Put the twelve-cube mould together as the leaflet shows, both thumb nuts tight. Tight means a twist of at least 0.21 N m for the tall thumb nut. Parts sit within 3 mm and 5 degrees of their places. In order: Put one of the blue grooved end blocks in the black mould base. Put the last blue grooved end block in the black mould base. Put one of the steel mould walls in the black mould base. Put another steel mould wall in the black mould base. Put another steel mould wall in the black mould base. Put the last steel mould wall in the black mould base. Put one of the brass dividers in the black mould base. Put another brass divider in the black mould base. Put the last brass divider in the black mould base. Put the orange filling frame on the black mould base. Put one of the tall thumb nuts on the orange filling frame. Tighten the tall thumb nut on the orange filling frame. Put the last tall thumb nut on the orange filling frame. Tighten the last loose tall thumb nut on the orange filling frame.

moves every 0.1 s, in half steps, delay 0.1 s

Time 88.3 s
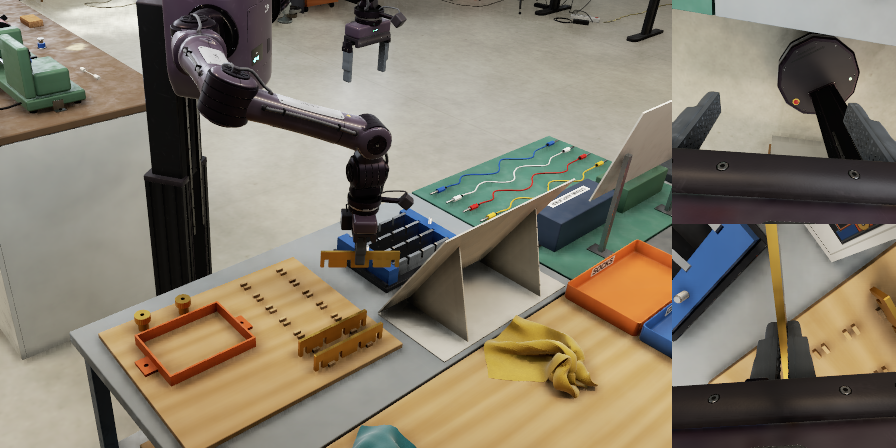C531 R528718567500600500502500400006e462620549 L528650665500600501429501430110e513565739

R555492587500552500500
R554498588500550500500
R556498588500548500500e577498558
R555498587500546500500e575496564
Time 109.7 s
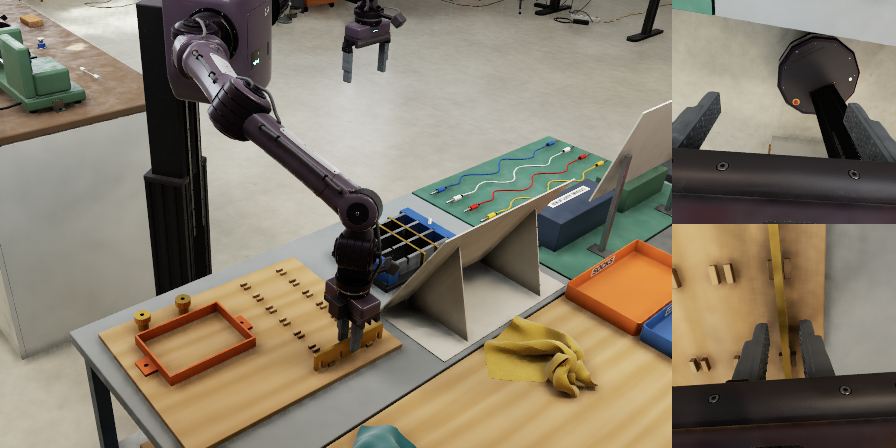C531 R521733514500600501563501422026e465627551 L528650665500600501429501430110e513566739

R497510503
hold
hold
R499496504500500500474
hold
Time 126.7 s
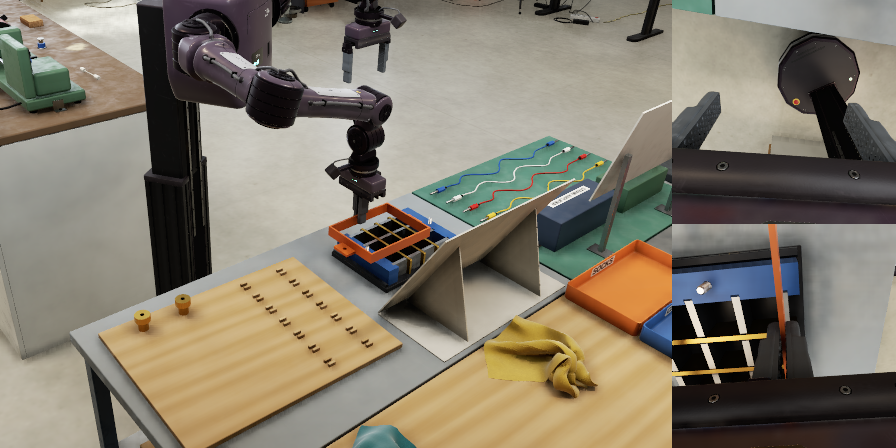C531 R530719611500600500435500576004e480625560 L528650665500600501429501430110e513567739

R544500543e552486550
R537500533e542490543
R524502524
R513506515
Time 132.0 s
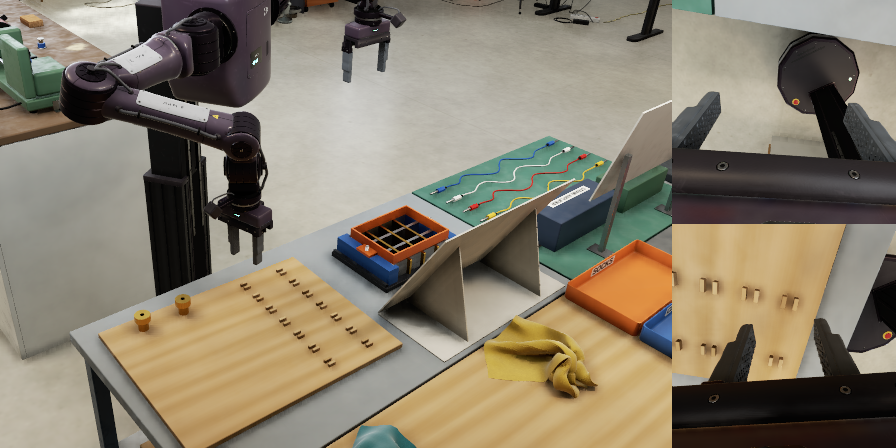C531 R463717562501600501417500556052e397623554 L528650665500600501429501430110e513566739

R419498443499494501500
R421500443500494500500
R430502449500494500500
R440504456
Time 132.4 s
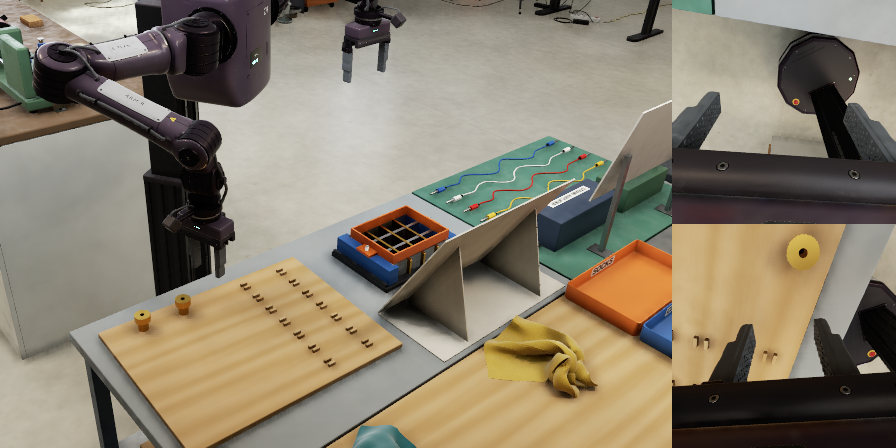C531 R445718549500600501414500551052e382619565 L528650665500600501429501430110e513566739

R451512467499496499500e485498519
R463520475e487500513
R479520488499498501500e500506500
R489518495e507506493
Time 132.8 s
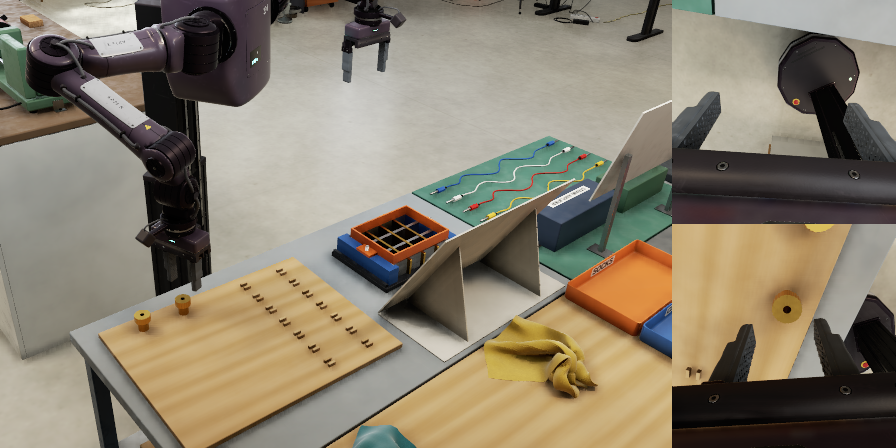C531 R436721542500600500413500549052e377617571 L528650665500600501429501430110e513566739

R494510500e506504494
hold
hold
hold
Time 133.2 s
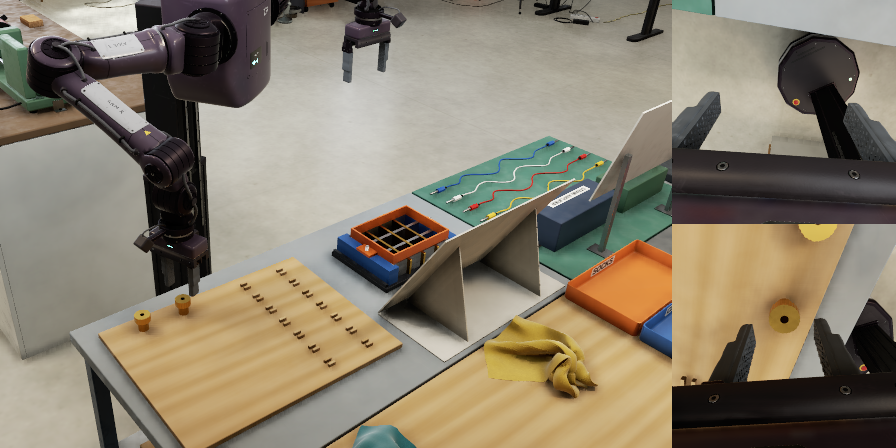C531 R435723542499600500413499549052e377618570 L528650665500600501429501430110e513566739

R499512504
R499524504
R500534503
R500538503500500497500
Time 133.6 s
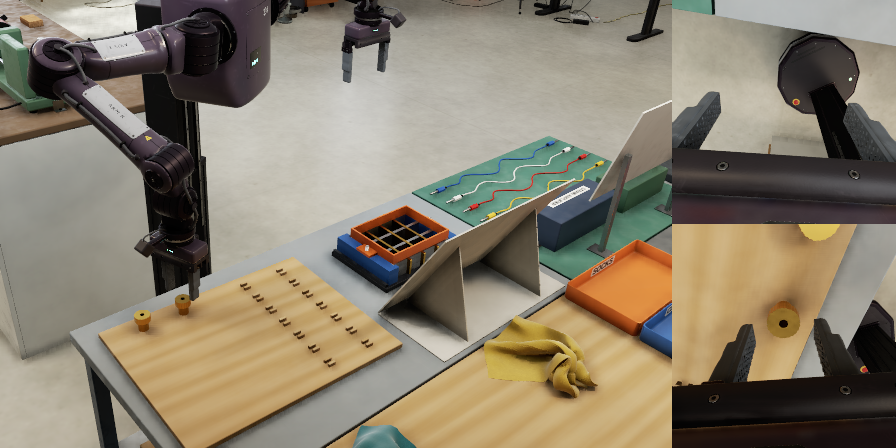C531 R435728542499600500413499549052e379618568 L528650665500600501429501430110e513566739

R500530503
R497518503
R497508503
hold
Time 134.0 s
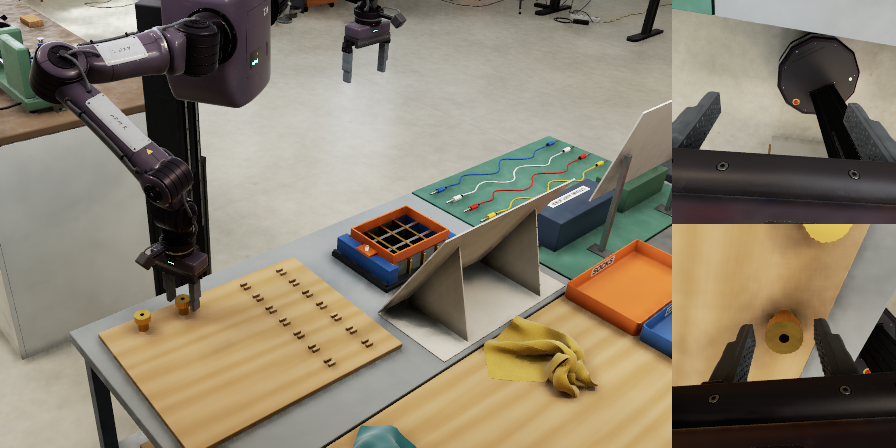C531 R435733542501600500413500549052e380619567 L528650665500600501429501430110e513566739

hold
R500498503500500500460
R500498503500500500460
R499498501500500500460
R499498501
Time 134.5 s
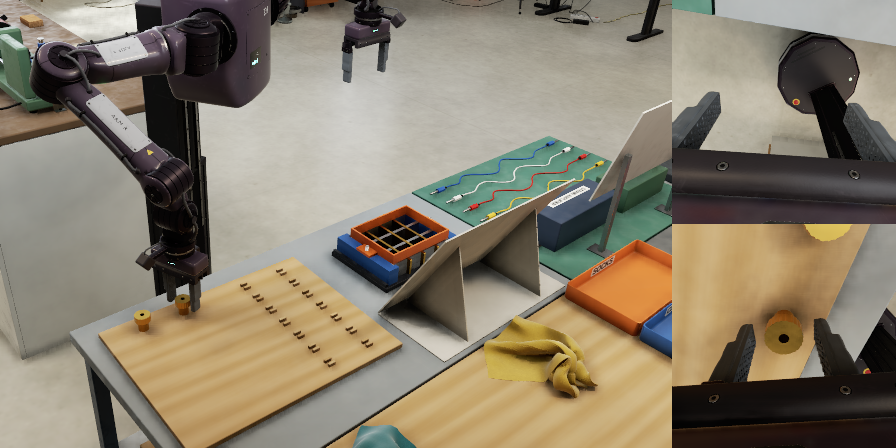C531 R435733542501600500413500549052e380619567 L528650665500600501429501430110e513566739

hold
R499498501500500500460
hold
hold
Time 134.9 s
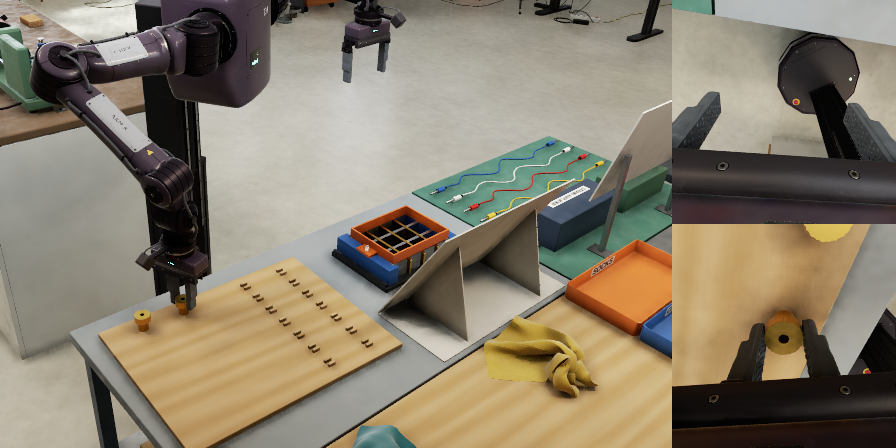C531 R435733542500600500413500549031e380619566 L528650665500600501429501430110e513566739

hold
R497490503
R497480503e490500510
R499468504e489502511
R499458501
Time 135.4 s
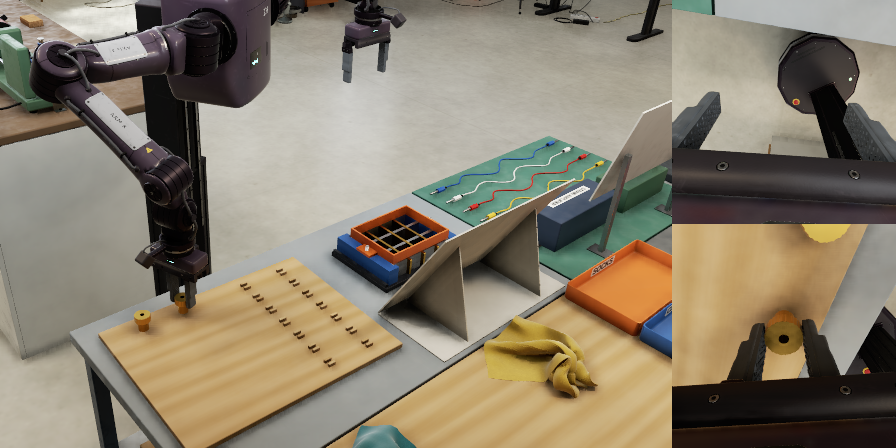C531 R435731542501600500413500549031e379619568 L528650665500600501429501430110e513566739

R499460501
R497470503
R499484501
R499494501
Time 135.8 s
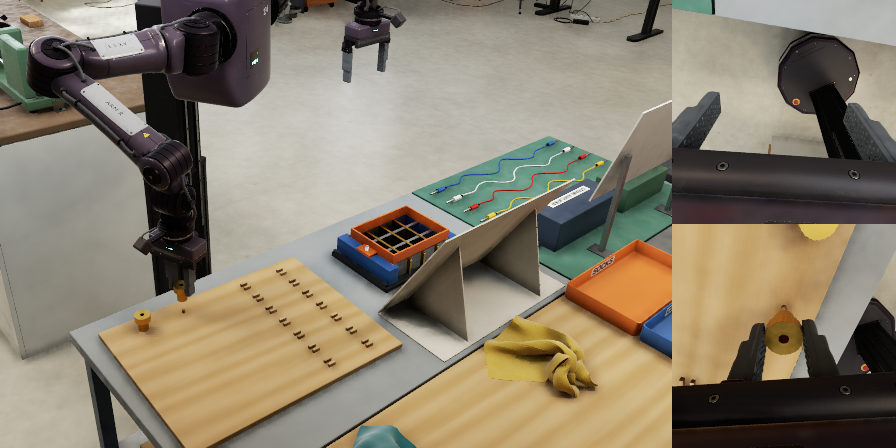C531 R435724542501600500413500549031e377618570 L528650665500600501429501430110e513566739

hold
hold
hold
hold
hold
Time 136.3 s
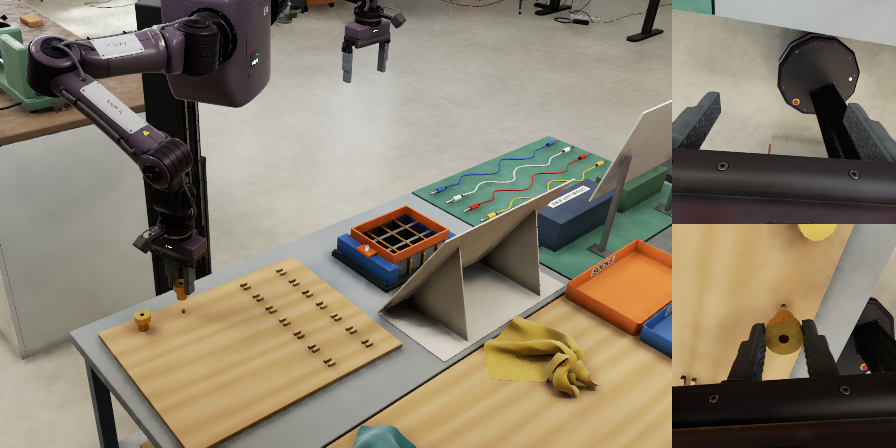C531 R435723542500600500413500549031e377617570 L528650665500600501429501430110e513566739

R500498503
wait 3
R501484504500492500500
R504470507500482500500
R517460514499470501500
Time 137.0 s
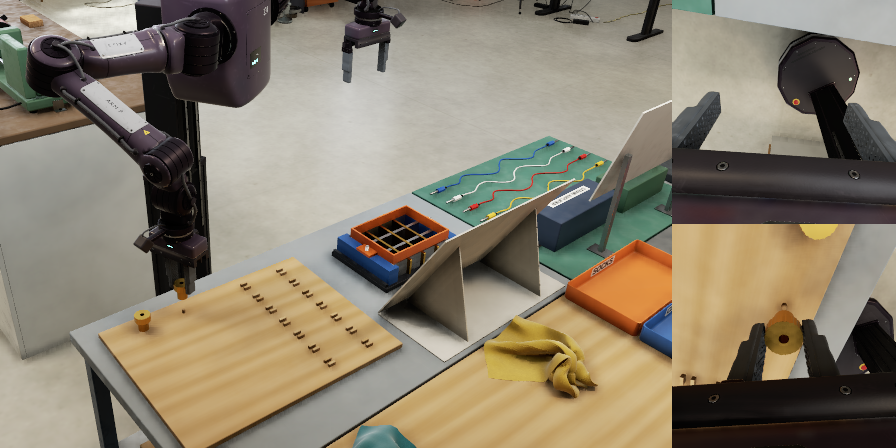C531 R436722542501600500412500547031e377617570 L528650665500600501429501430110e513566739

R536456524500456500500e511496489
R557464539500448500500e526504473
R577476550500444500500e545496454
R587488554500438500500e563492441
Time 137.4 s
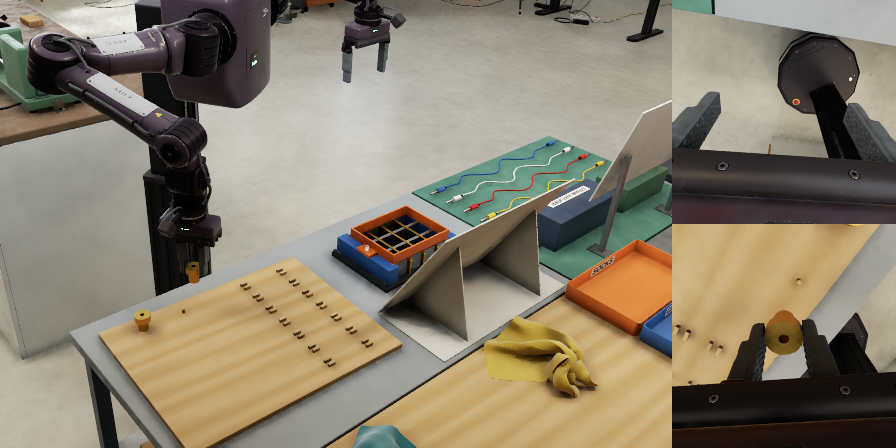C531 R443714547500600500402500518031e379616568 L528650665500600501429501430110e513567739

R589498558500434500500
R589500558500430500500
R589498555501426499500
R591498555500424497500
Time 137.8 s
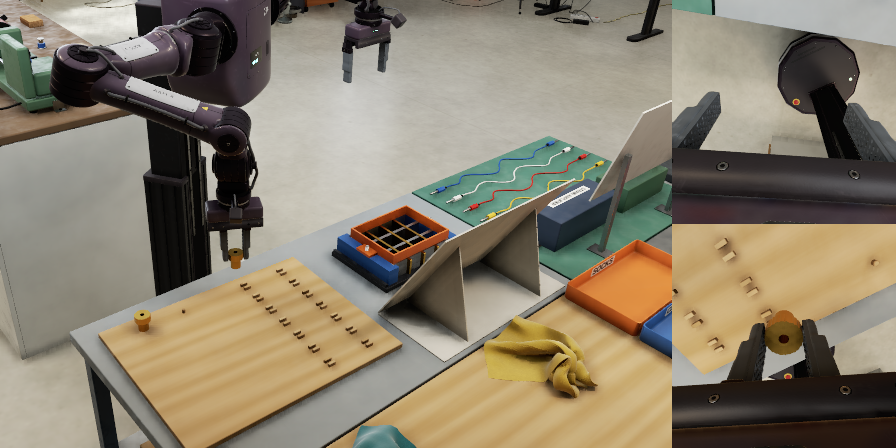C531 R463713558499600500405500468031e395617555 L528650665500600501429501430110e513566739

R591500558499422499500
R591500558500420500500
R590496554500420500500
R589494555499420499500e617516488
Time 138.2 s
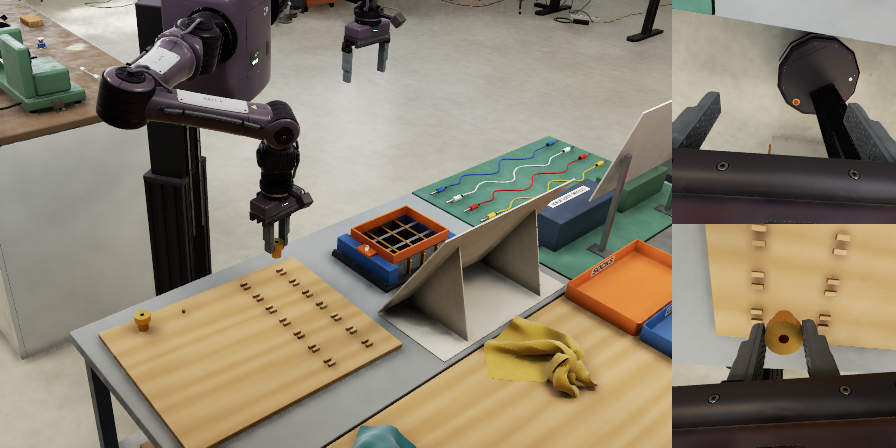C531 R484714570500600500441500419031e419622546 L528650665500600501429501430110e513566739

R586494558500418497500e616512501
R584494557501416499500e613506510
R583498561500416500500e616494518
R589498561499418499500e622470529
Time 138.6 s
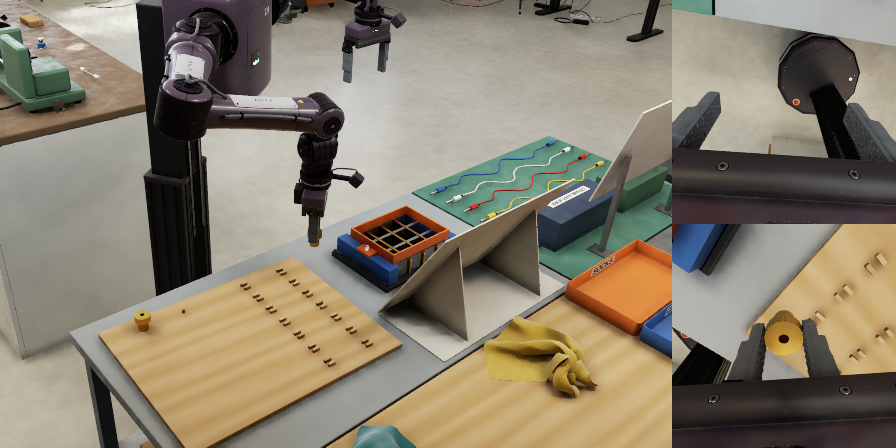C531 R506713584500600501508501400031e451624546 L528650665500600501429501430110e513566739

R593498559500418500500e619460543
R591496558501420499500e607466548
R586494558501422499500e596470557
R584496557500424497500e593472568
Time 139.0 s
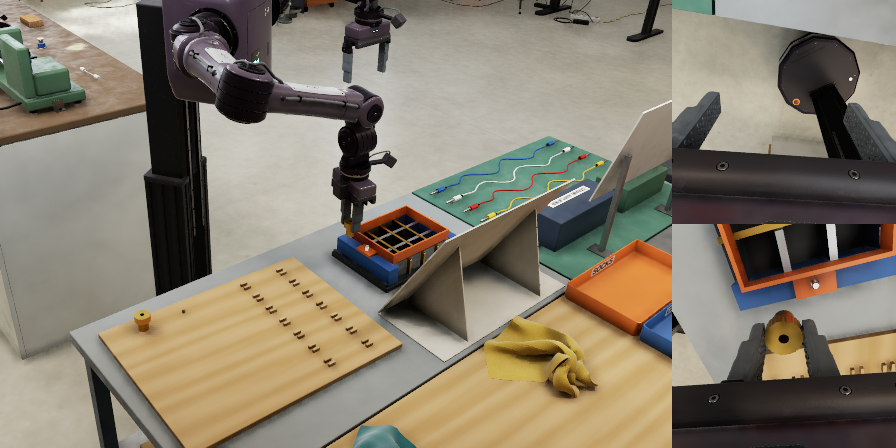C531 R524713595499600500559501419031e470618553 L528650665500600501429501430110e513566739

R584498557499426499500e586484572 Le501502499
R587496560500428497500
R584500560501432499500
R583498555500438500500
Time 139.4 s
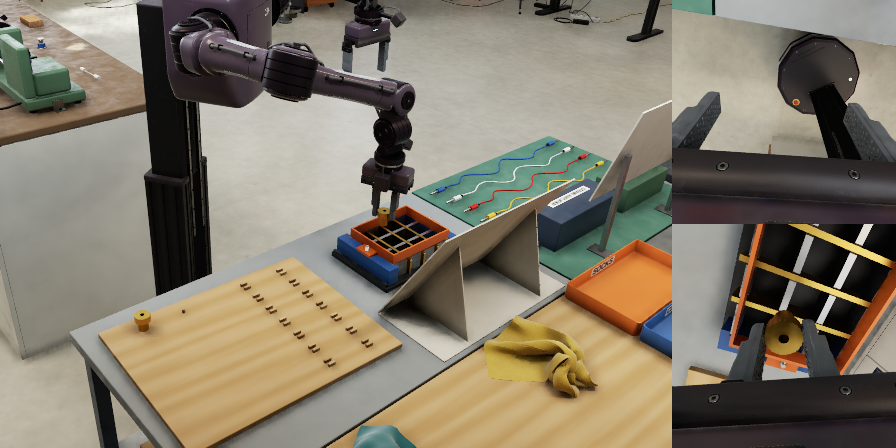C531 R546713608500600500595500470031e492614572 L528650665500600501429501430110e513566739

R579496551499444499500
R569496547500454497500
R561498540501466499500
R551500533500474500500
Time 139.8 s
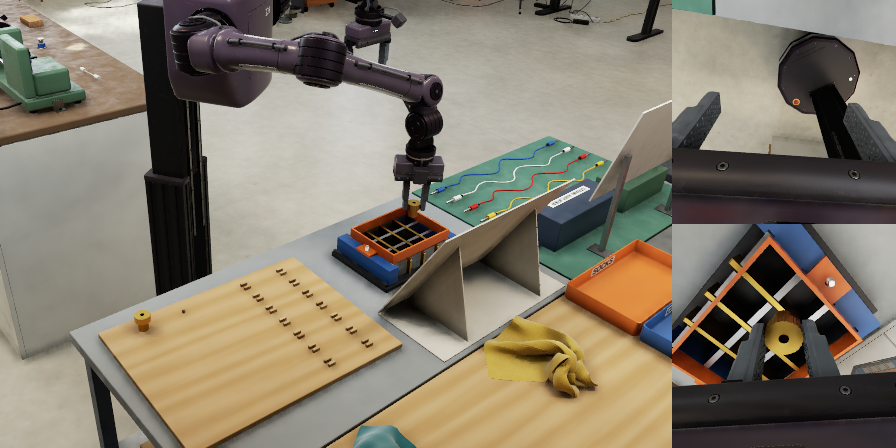C531 R562713618500600500600500506031e501614586 L528650665500600501429501430110e513566739

R540502525499478499500
R524506518500482497500
R513508510501488499500
R503504503500494500500
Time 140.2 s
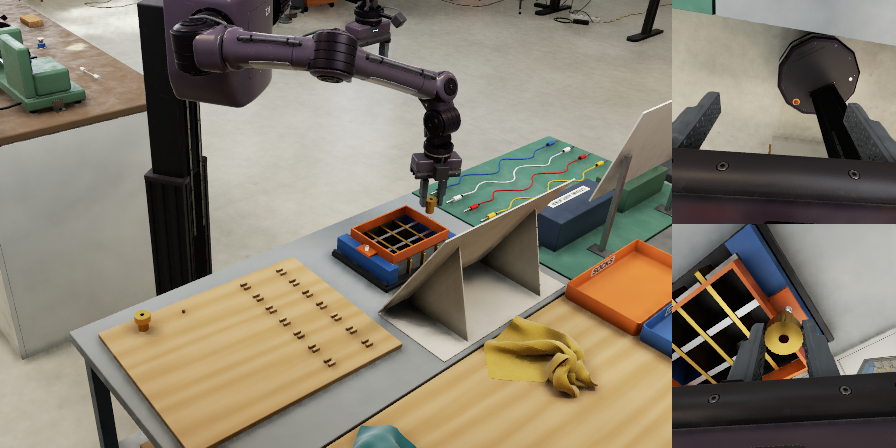C531 R571714624500600500597500524031e506616599 L528650665500600501429501430110e513566739

hold
hold
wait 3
R496498499
R494498497
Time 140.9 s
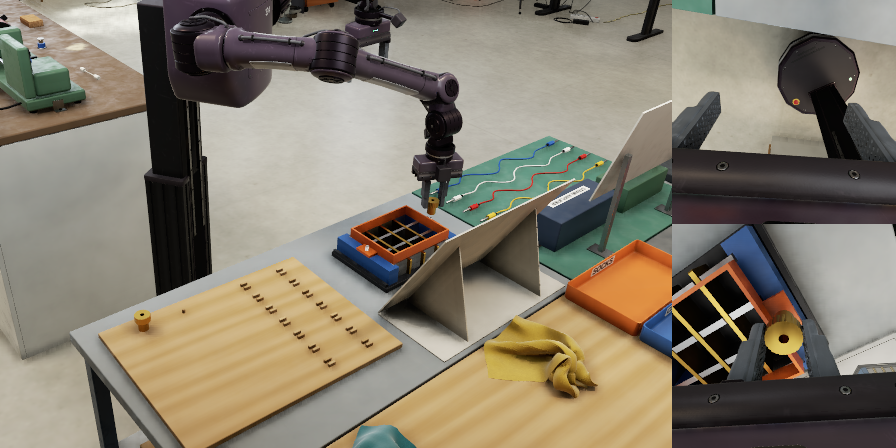C531 R572715624500600500597500526031e507617600 L528650665500600501429501430110e513566739

R494498497
hold
hold
R497504500
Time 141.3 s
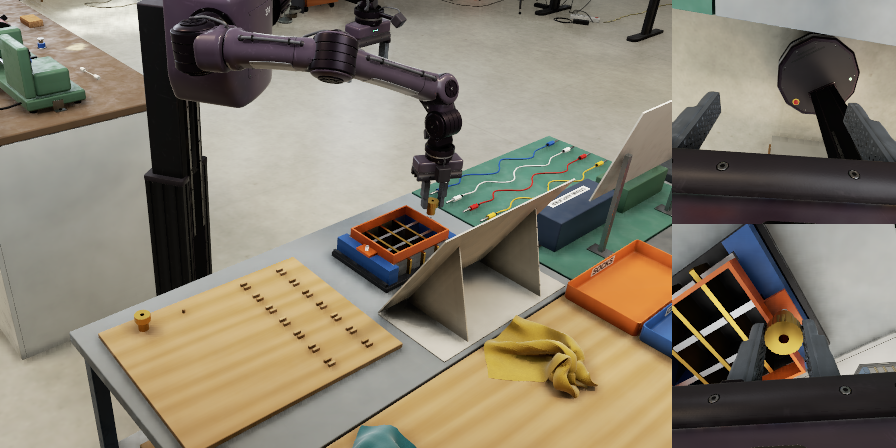C531 R572715624500600500597500526031e506617600 L528650665500600501429501430110e513566739

R497510500
R497512500
R497510500
R497508500
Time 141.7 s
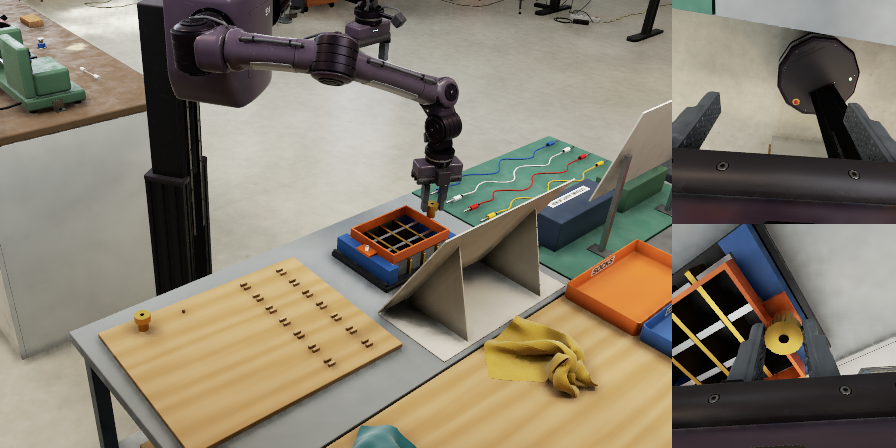C531 R572718624500600500597500526031e507618601 L528650665500600501429501430110e513566739

R496508499
R496508499
R497506500
R497504500
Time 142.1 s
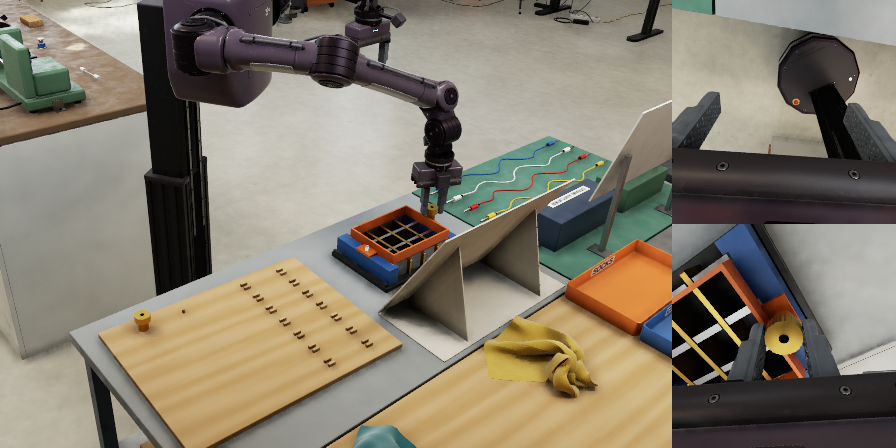C531 R572720624500600500597500526031e507619601 L528650665500600501429501430110e513566739

hold
hold
R496504501500550500500
R496502501500600500500
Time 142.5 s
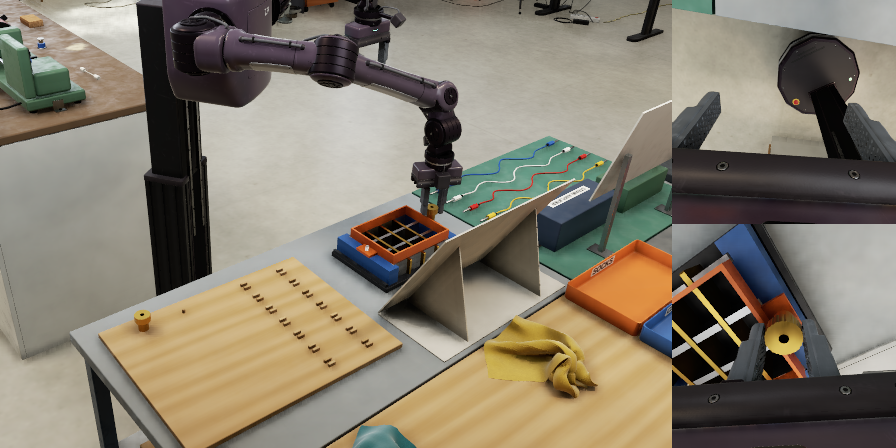C531 R572720624500600500598500521031e507620601 L528650665500600501429501430110e513566739

R496502501500616500500
R496502501500618500500
R496502501500618500500
R496502501500620500500e500520506
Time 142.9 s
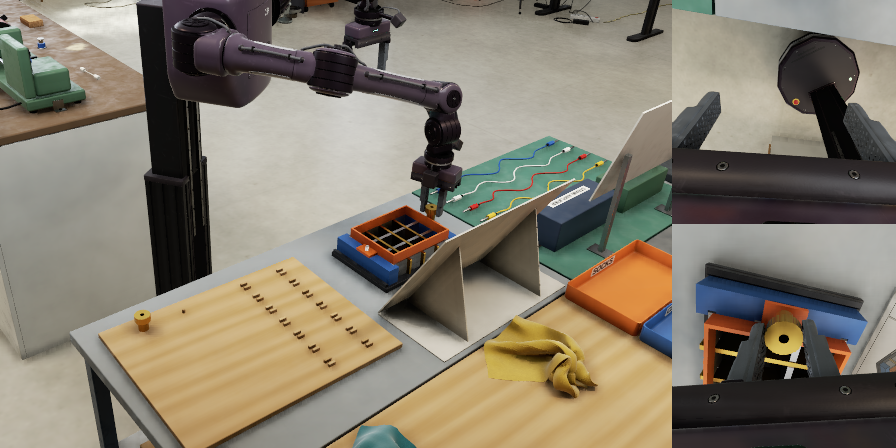C531 R572720624500600500572500431031e506626600 L528650665500600501429501430110e513566739

R497502500501620499500
R497502500501618499500e500508503
R497502500500620500500e500500508
R497502500500618500500e503498508
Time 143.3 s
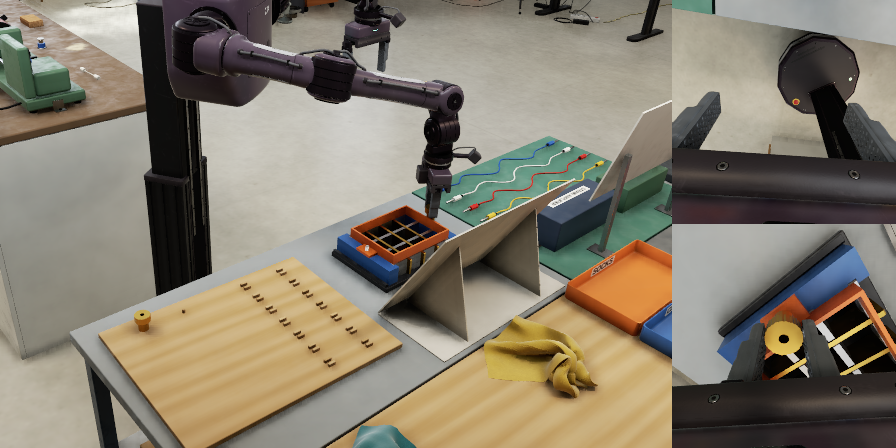C531 R572720624500600500490500401031e506627599 L528650665500600501429501430110e513566739

R499502499500618500500e503502508
R499502499500618500500
R497502500500618500500e504510510
R497502500500620500500e502504510
